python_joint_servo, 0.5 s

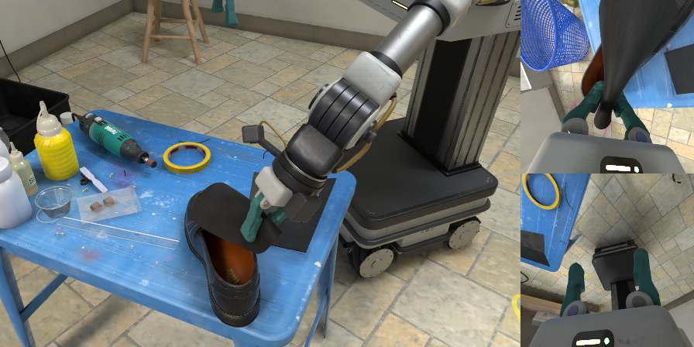R joints -17 39 4 87 -3 55 22, 505 -18 728, 0 0 -100, 0 -100 0, 72. L joints 45 82 33 43 -11 37 -119, 630 468 609, 52 -8 -85, -85 -18 -50, 1. Torso joints 435. Camera 800 888 1051, -31 -73 -61, -93 38 1
right.servo_j([-0.296, 0.674, 0.068, 1.510, -0.053, 0.958, 0.379])
right.gripper.move(0.072)
left.servo_j([0.794, 1.426, 0.569, 0.747, -0.190, 0.648, -2.083])
left.gripper.move(0.001)
torso.move(0.435)

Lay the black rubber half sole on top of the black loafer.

left.servo_j([0.791, 1.444, 0.570, 0.734, -0.190, 0.643, -2.089])
left.gripper.move(0.015)
